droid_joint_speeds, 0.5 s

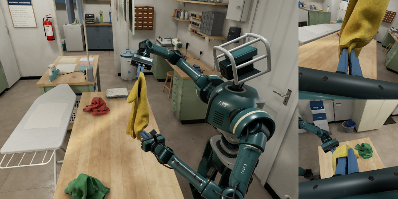R joints 129 44 -100 83 143 -62 -52, 515 -106 1418, 28 77 -57, 95 -13 28, 2. L joints 44 40 -52 106 107 -26 -48, 505 7 1145, 35 -93 -9, -94 -35 -1, 5. Torso joints 502. Base. Camera 636 864 1790, -16 -88 -46, -99 17 2

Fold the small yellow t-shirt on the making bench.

[0.00, 0.00, 0.00, 0.00, 0.00, 0.00, 0.00, 1.00, -0.01, -0.01, 0.00, -0.01, 0.00, 0.00, 0.00, 1.00, 0.000, 0.000, 0.000, 0.000]
